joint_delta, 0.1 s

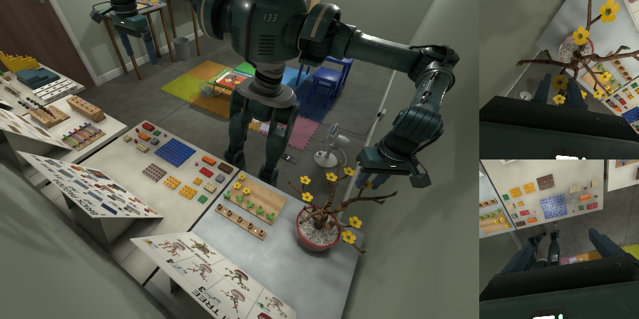R joints -24 138 32 108 -49 77 -143, 408 -266 454, 0 0 -100, 0 -100 0, 110. L joints 70 90 -70 95 90 -90 35, 373 528 298, 0 0 -100, 49 -87 0, 31. Torso joints 491. Base. Camera 839 421 779, -54 -36 -76, -56 83 1

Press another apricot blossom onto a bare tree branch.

L500500499499500501500495 B500500500
